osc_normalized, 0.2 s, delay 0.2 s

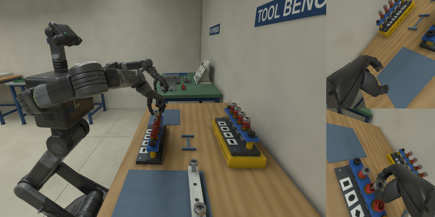R 470 28 1010, 0 -1 -100, 82 57 0, 26, tips 15 25 124, 24 66 126, 7 66 125, -10 43 56, -22 42 51. L 456 418 1021, 0 0 -100, -96 29 0, 50, tips 15 -14 124, 24 -80 125, 6 -80 125, -10 -40 66, -21 -39 60. Base. Camera 591 -853 1359, -9 93 -35, 100 8 -4

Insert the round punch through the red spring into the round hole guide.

[-0.005, -0.005, -0.082, 0.000, 0.000, 0.000, 0.77, 0.000, 0.000, 0.000, 0.000, 0.000, 0.000, 0.000, 0.000, 0.000, 0.000, 0.000, 0.000, 0.000, 0.000, 0.000, 0.000, 0.000, 0.000, 0.000, 0.000, 0.000, -0.05, 0.000, 0.000, 0.000, 0.000, 0.000, 0.000, 0.000, 0.000, 0.000, 0.000, 0.000, 0.000, 0.000, 0.000, 0.000, 0.000, 0.000, 0.000]
